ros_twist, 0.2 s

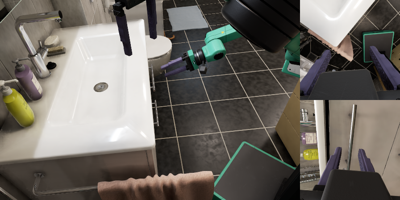R 558 92 180, 66 66 -34, -24 -24 -94, 34. L 408 354 505, 0 0 -100, 0 -100 0, 80. Camera 48 687 785, 52 -49 -70, -74 -66 -9

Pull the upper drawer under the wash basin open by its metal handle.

right_twist: {linear: {x: 0.057, y: 0.062, z: -0.034}, angular: {x: 0.00, y: 0.00, z: 0.00}}
right_gripper: {position: 0.034}
left_twist: {linear: {x: 0.000, y: 0.000, z: 0.000}, angular: {x: 0.00, y: 0.00, z: 0.00}}
left_gripper: {position: 0.080}
